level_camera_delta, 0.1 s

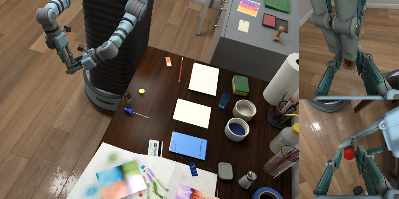R -284 940 912, 24 97 -8, 81 -25 -53, 35. L -269 986 907, -79 61 2, 7 6 100, 31. Camera 1712, 8 79 60, 99 -11 0

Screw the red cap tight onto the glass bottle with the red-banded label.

R500499500495481502501 L500500500500500500469
